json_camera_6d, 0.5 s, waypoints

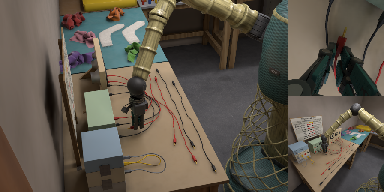R -29 139 1736, 2 81 59, -34 -55 76, 13. Base. Camera 1193, -3 -81 -59
{"arm": {"position": [-0.029, 0.139, 1.736], "rotation": [-0.941, 0.211, -0.262, -0.337, -0.552, 0.763], "gripper": 0.013}, "base": [0.000, 0.000, 0.000]}

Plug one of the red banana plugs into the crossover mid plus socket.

{"arm": {"position": [-0.070, 0.147, 1.741], "rotation": [-0.977, 0.137, -0.162, -0.212, -0.574, 0.791], "gripper": 0.000}, "base": [0.000, 0.000, 0.000]}
